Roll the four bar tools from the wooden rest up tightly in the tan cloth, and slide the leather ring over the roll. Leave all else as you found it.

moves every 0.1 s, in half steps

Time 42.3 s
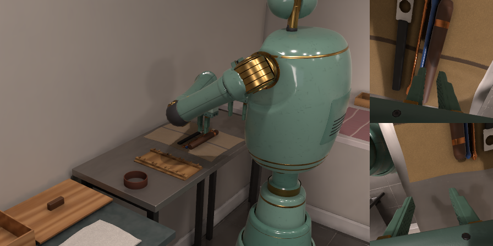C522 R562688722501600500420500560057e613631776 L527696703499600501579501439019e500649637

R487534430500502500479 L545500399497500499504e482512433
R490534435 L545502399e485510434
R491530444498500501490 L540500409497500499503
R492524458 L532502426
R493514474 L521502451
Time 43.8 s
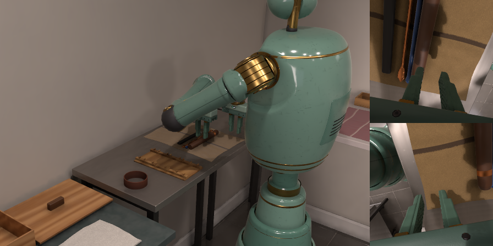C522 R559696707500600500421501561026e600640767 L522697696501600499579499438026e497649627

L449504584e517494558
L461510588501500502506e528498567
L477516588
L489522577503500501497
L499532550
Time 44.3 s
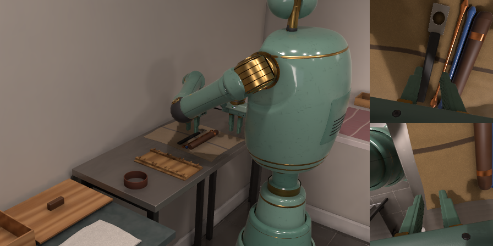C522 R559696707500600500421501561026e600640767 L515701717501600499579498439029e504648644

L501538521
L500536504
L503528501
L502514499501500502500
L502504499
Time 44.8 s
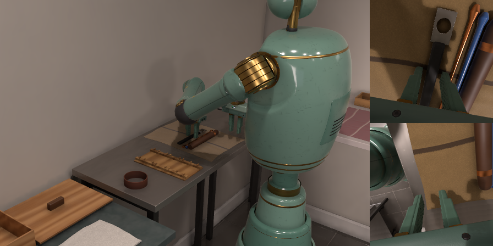C522 R559696707500600500421501561026e600640767 L515708718500600500579499439029e508651646

hold
L500500500500500500480
hold
hold
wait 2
L502490499
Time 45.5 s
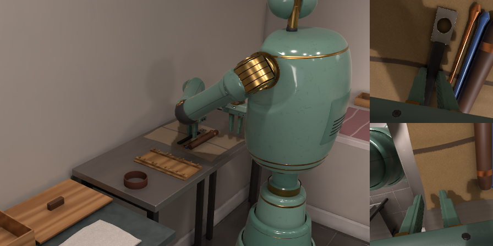C522 R559696707500600500421501561026e600640767 L515708718500600500579499439017e508651646

L501480497
L499474498
L500476500
L500484500
hold
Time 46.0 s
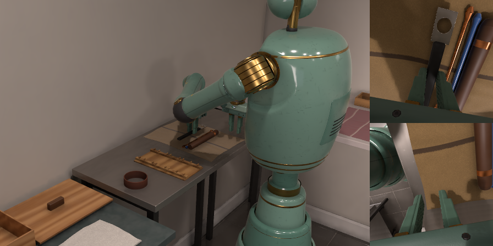C522 R559696707500600500421501561026e600640767 L515703718500600500579500439017e506649646

hold
hold
L517498494
L535498488
L543498485
L536502487
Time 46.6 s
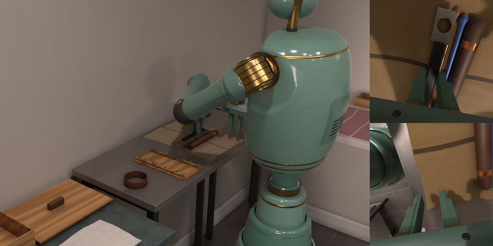C522 R559696707500600500421501561026e600640767 L521703716500600500579500439017e506650645

L522508491
L511514495
hold
L503504501500500500515
L500500500500500500505
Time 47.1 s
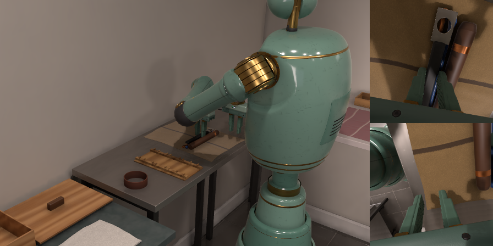C522 R559696707500600500421501561026e600640767 L524705715500600500579500439032e507652645

L500498500
L500486500
L499472498
L499458491
L503452479
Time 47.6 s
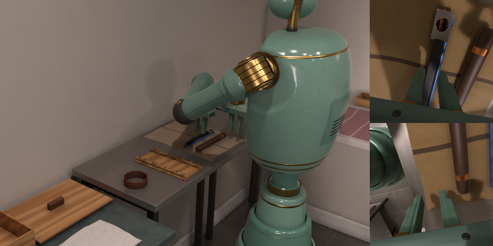C522 R559696707500600500421501561026e600640767 L524700715500600500579500439022e505649645

L519466451500500500504
L529488423
L536500407e477514434
L536500402e481514432
L537504401
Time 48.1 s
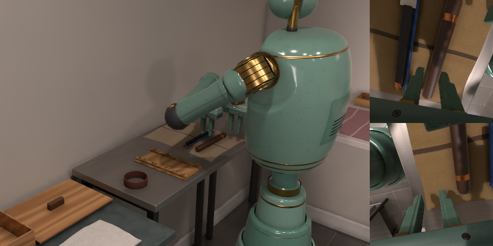C522 R559696707500600500420501561026e600640767 L530696696500600501579500439026e499650631

L534506408
L530506424
L524504445
L514502470
hold
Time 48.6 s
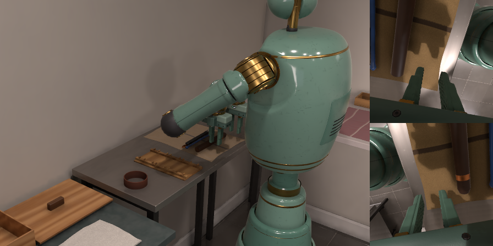C522 R559696707500600500421501561026e600640767 L537697679500600500579500439026e496651620

L502500499
hold
hold
hold
hold
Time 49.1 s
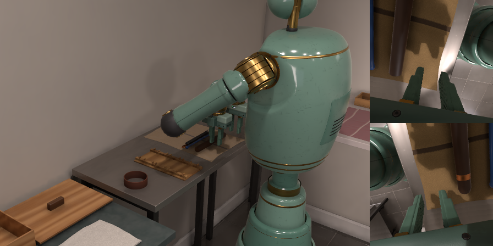C522 R559696707500600500421501561026e600640767 L537697679500600500579500439026e496651620

hold
R499520498 L500518500
R497538499503500501500 L498538501
R498546501 L498546501e524532482
R498542501 L500542500e525530484
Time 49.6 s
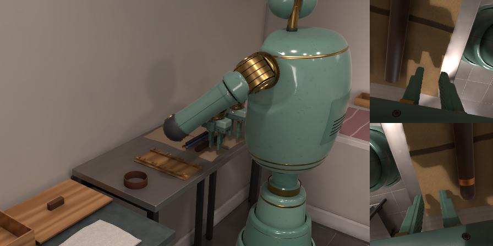C522 R559703707500600501420500561026e601644765 L537703679500600500579499439026e499655618

R501538502 L502538499
R500532500 L500532500
R500520500 L500518500
R500506500 L500506500501500502503
R499506503500502500497 L498508501500500500497
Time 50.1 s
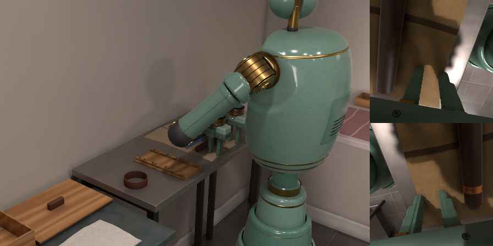C522 R558709707500600501420500561026e603647764 L537709680500600500579500439028e502658616

R496506505500502500492 L497508502500500500490
R494506506500500500500 L492508503
R494506506500500500494 L490508504500498500493
R494506506 L490508504
R493506507500500500496 L492508505500500500496
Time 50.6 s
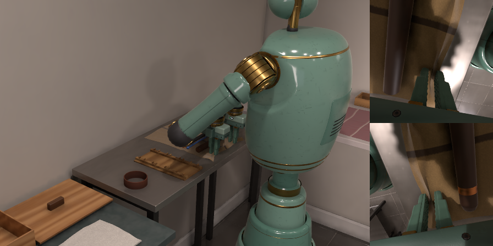C522 R557709708500600500421500561012e603647764 L536709680501600500579500439012e502658616

R493506507 L492508505
R494506506501500502495 L493508504499500503495
R496506505 L495508503
L497506502500500500500
hold
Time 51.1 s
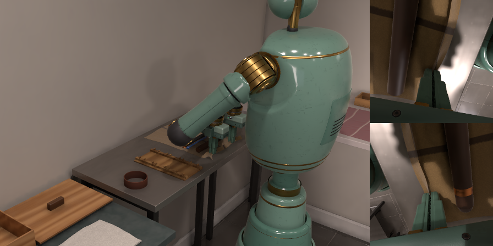C522 R556709709500600500421500561002e603647764 L535709681500600500579500439002e502658617

hold
hold
hold
R494490509 L490492504
R485476514 L483474511
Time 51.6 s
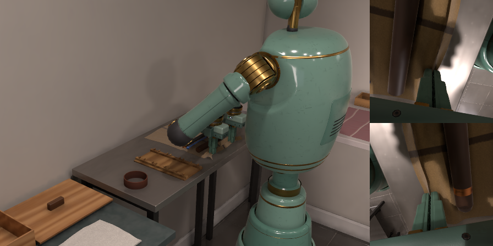C522 R556708710500600500421500561002e603647764 L534708681500600500579500439002e501657617

R480462517 L479460515
R480458517501500497500 L480456517
R477460517497500495500 L479460515496500498500
R476466518496500493500 L479468515494500494500
R478472518495500492500 L477472517494500490500
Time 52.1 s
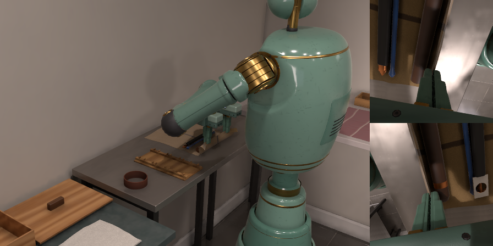C522 R550699714502600499421503561002e599639767 L529699686502600498579497439002e496650622

R478474518492500491500e490486504 L477474517494500490500
R477478519492500491500 L474476519492500491500
R473482521492500491500 L472480522492500491500
R469488526494500490500 L467488526491500489500e498488523
R466492528493500488500 L463496528491500489500
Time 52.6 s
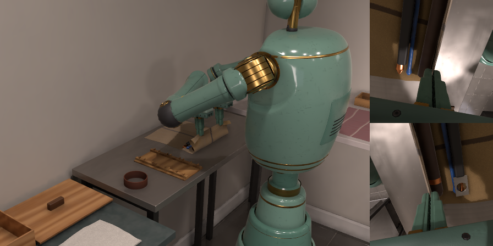C522 R543693720511599492421514560002e595635767 L521693691512599491578485439002e493645627

R464502529490500487500 L461506529491500489500
R464512529490500487500 L462512531491500489500
R463524528490500487500 L461524529491500489500
R463530528493500488500 L465532527491500489500
R467532526493500488500 L467534523493500488500
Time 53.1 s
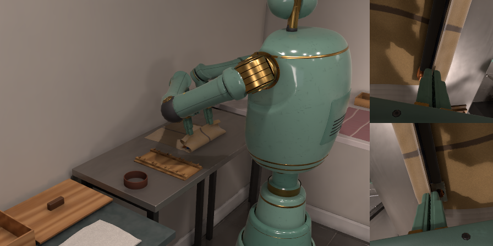C522 R533697727523596483424529558002e588636763 L511698699523596482576471441002e496644636

R472528520494500490514 L471530521494500490514
R483518511495500496510 L481518512495500496510
L495506503
L502500499501500502500
R500500500 L500502500
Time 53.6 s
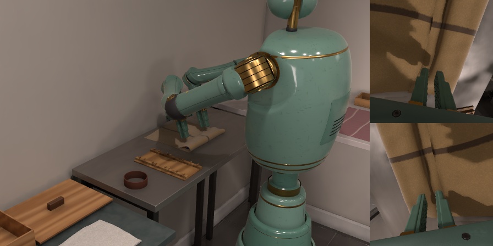C522 R529701730527594479425534557012e584637758 L507702702527594479574466442012e499644641

R489506509504500502500 L487506510502500503500
R477510519505500504500 L476510522503500505500
R468506527507500507500 L469506529508500509500
R461498532511500514500 L462496533511500514500
R453478534515500521500 L454476536515500521500
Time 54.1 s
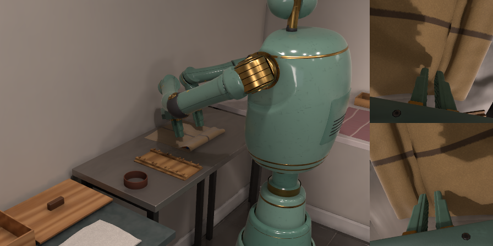C522 R523702735522596484424527558012e581637756 L501703707522596483576473441012e501644645

R446462541518500524526 L447458540519500523526
R438460548518500524500 L435462539519500523500
R437472551518502522540 L427474534517500523540
R444484547513500518518 L433488525513500518518
R457494534510500513500 L448494518510500513500
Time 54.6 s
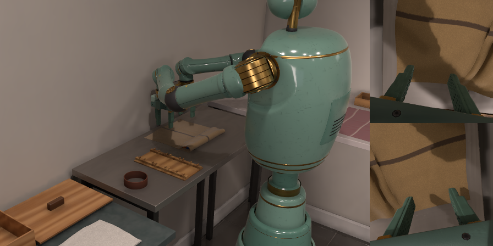C522 R508695747503600498421504561056e578632756 L484696716503600497579496439056e498639647

R477498519 L472498508
hold
L499500498
hold
R500500500
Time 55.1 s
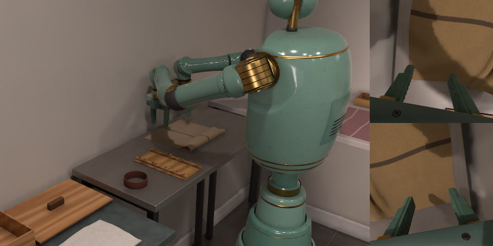C522 R505695750501600501421500561056e576632755 L481695717500600500579500439056e498638647

hold
R497510502 L500510507
R489530509 L498528520
R486546511 L499544529
R487550510 L498550527
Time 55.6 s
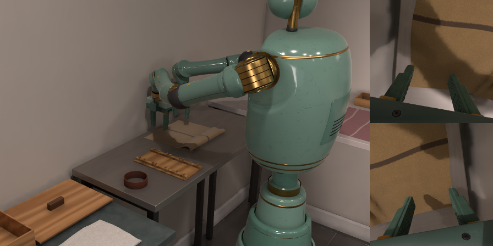C522 R503700751501600500421501561056e574633751 L480701721501600499579499439056e502638653

R493546507 L498546520
R497540502501500502500 L501540509
R500530500 L501528502
hold
R503506498500500500497 L502508496501500502503
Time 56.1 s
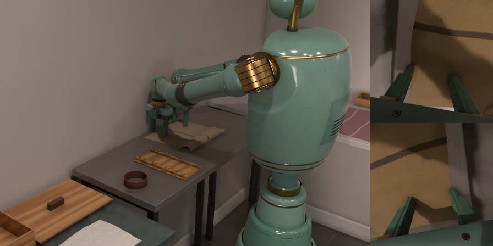C522 R502709752500600500421500561056e571636745 L480709724500600500579500439056e507638659

R507506496 L506508494500498500497
R512506493500500500490 L511508491500500500490
R514504492500500500490 L513508490500500500490
R513504490500500500490 L511508488500500500490
R513504490500500500490 L511508491500500500490
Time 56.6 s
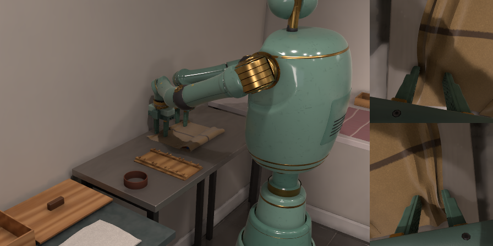C522 R504709750500600501421499561034e574637748 L482709722500600500579500439038e505640654

R513504490500500500490 L511508491500500500490
R514506492499500498490 L513508490500500500490
R511506491499500498490 L511508488500500500490
R511506491500500500490 L510508489500500500490
R510506494500500500493 L508508490497500499491
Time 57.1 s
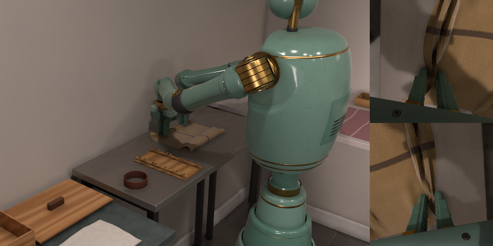C522 R506709748500600501421499561013e577638751 L485709720500600501579501439016e504643651

R508506497499500498494 L506508494497500499492
hold
R502506499500500500495 L502508499500500500495
hold
hold
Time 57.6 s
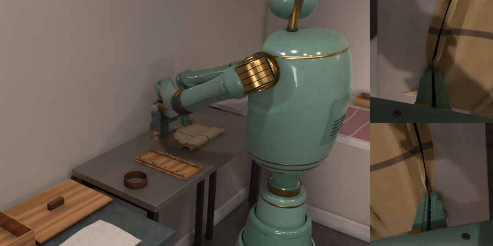C522 R507709747499600501421499561002e578639752 L485709720499600500579501439002e504643650

L501508497
hold
hold
hold
R507484496 L506486494
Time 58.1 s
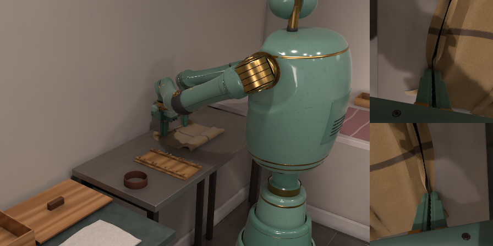C522 R507709747500600500421499561002e578639752 L485709720500600500579501439002e504643650

R513462490 L511464488
R521438485501500502500 L522440482501500502500
R532430475504500502500 L532432473502500503500
R542432469505500504500 L540434466504500507500
R547440466507500507500 L543442464505500508500
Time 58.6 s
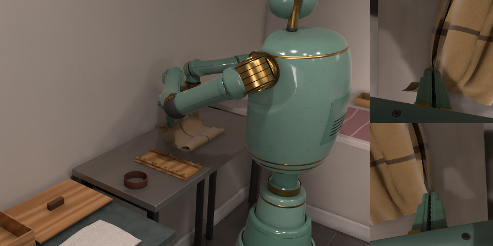C522 R514693742496600504421494561002e585635761 L493694714495600504579506439002e498643641

R555450463508500509500 L550452459507500507500
R561458457508500509500 L555460456508500509500
R565472452508500509500 L561474450506500510500
R565486450508500509500 L564486448506500510500
R567500449507500507500 L566496447506500510500e499514465
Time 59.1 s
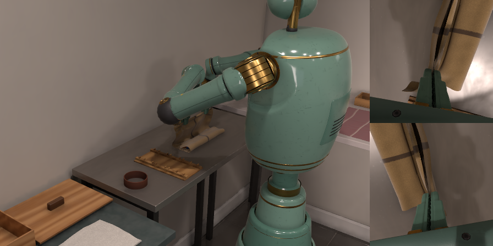C522 R530686730486598511422482560002e594632769 L508686702486598512578518440002e493643629

R565508450507500507500 L564506448505500508500
R561520450507500507500 L563520449504500507500
R555530452504500507500 L560532453504500507500
R551536457503500505500 L553538460503500505500
R548538463 L545540467502500503500
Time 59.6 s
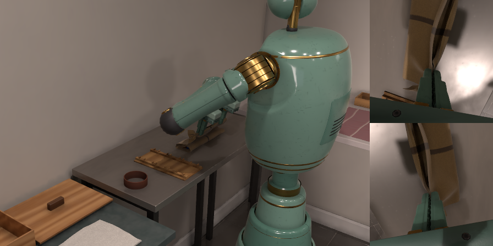C522 R544692718480597516423474559002e598637768 L523693690480597516576525441002e495649621

R539540471 L537540472
R530540476500500500500 L530538476501500502500
R523538481 L523536481
R520538483 L519534486
R513534490 L512534493
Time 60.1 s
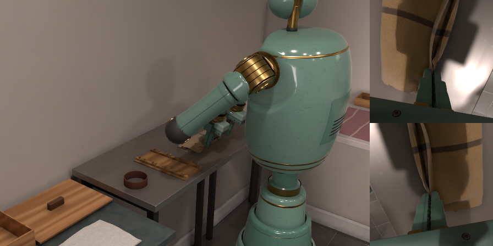C522 R551703713480597516423474559002e601644765 L530703685479597516576526441002e500656617

R503528498 L503530498
R499516503 L500518500
hold
hold
hold
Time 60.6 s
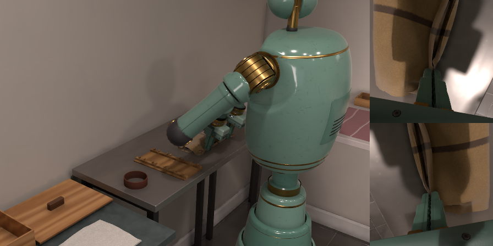C522 R551706713480597516423474559002e603646764 L530706685479597516576526441002e501657616

hold
R500500500
R500500500501500502516 L500498500500500500516
hold
R502500499
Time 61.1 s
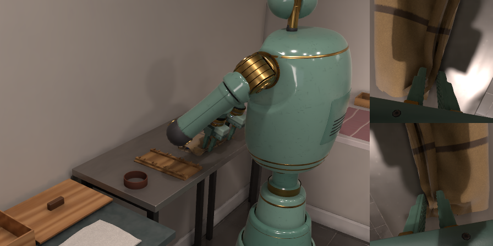C522 R551706713479596516423474559018e603646764 L530706686480597516576526441018e501657616

hold
R507498493496500493500 L508498495496500493500
R519494486488500484500 L521494485487500482500
R524478482483500477500 L524474478480500475500
R521454485482500476500 L516440480479500473500
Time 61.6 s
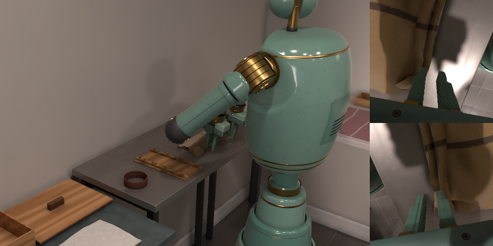C522 R555703710491599508421488560018e602645765 L533703682492599506579510439018e500656617

R501442490480500484512 L490430473480506487510
R476446499478500495500 L460448454482518509500e460450497
R451464505473500505529 L436476436484530527518e469462472
R429486504468498517500 L423494423485536536500e475470452
R416498505467500523522 L417500417484538538512e481476436
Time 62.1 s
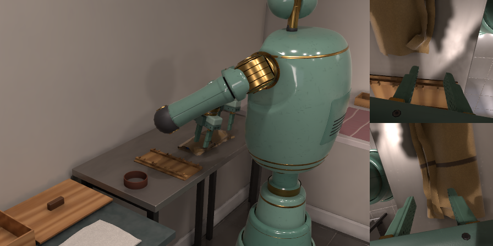C522 R544694710488598484420500561067e603640768 L520694668477597495562511422053e491645613

R411502509468500527500 L415502417485538540500
R418500509469500526513 L415502417485538540513
R433500509474500523500 L416502418485538540500
R455498507482502516500 L415500421485538540512
R479498504 L414500419485538540500
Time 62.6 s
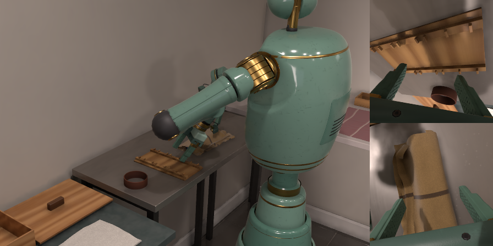C522 R527694712472589463421501561088e607646766 L498694647444583497527515405078e490640590

R496500500498500504500 L414498419486538542513
R500500500 L417496420486540542500
L418496422486540542512
L418498422487538539500
L428498430488534534506
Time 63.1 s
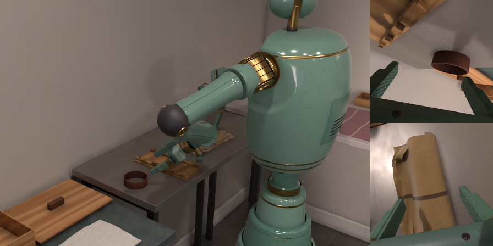C522 R527694712471588463421500561088e607647766 L476694627420558512490506401110e496625565

L445498447491528527500
L467498466493518519500
L486498485496508509500
hold
hold
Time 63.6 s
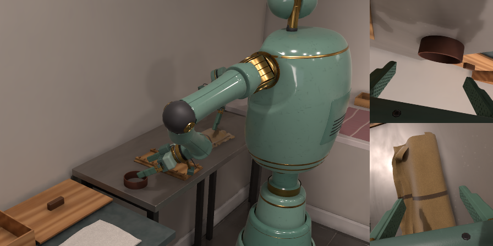C522 R527694712471588463421500561088e607647766 L470694621415550519478500402109e500619558

R494518494502500499494 L496504493500512500500
R488536489 L492508486500522500500
R486544485 L484518486500520500500
R487542487 L478526495500514500500
R491540489 L473534505500508500500
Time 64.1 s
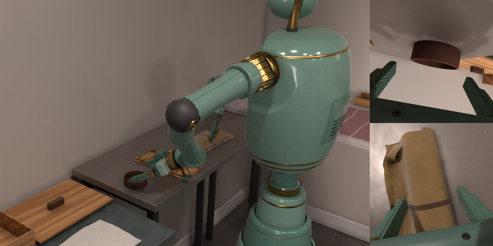C522 R524703709472589463420500561082e605651762 L466699619419550530465500406109e502616555

R495536492501502502494 L472538508
R502522492 L473538510e479520530
R507506493500500500494 L476532508500500500494
R510500494 L487518506
R509500492500500500494 L498508501499500498494
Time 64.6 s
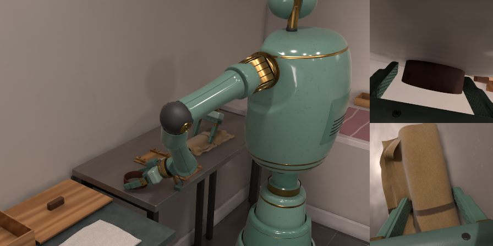C522 R525707708472589464421500561064e605653760 L460706621419550531464500407097e498621561

R511500491
R511498491500500500494 L500498500500500500494
R509498492 L500498500
R507500493500500500494 L502496499500500500494
L502476499
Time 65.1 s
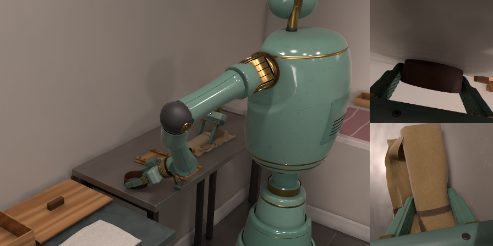C522 R527707706472589464421500561052e607654760 L461706621419550531464500407085e498621561

R503498498498500501494 L502456499500500500494
L501446497
R500500500500500500494 L502450499
L500468500
R500498500500500500494 L500488500500500500494
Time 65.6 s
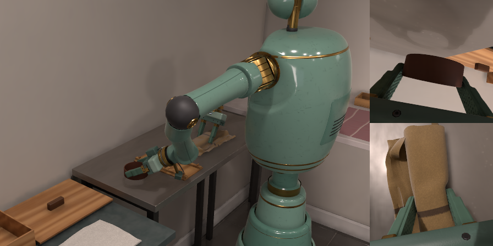C522 R527707705472589463421500561048e607654760 L461695620419550531464500407084e502614555

hold
hold
L508498509504494488500
R500500500500500500504 L514496519508488471500
L521492527512484459500
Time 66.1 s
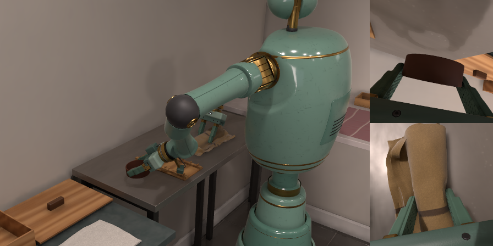C522 R527707705472589463421500561045e607654760 L463695623425559529470508405084e502613554

R501500502500500500504 L527490532512484452500
L529488536513484449500
L531488538515482448500
L532488539515482448500
L533486538515482448500
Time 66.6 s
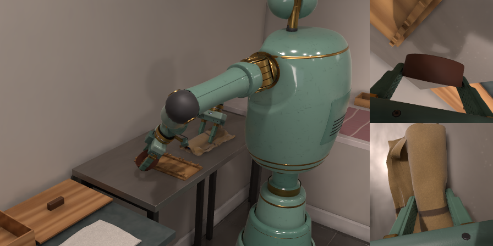C522 R527707706471588463421500561045e607654760 L470692633453584528494529404084e501610554

R500492500 L533484538515482448500
R499484498 L534484535515482448500
R499474498496500493504 L535486537514482447500
R502466499489500486504 L534486540514482447500
R501458502483500477504 L535488542515482448500
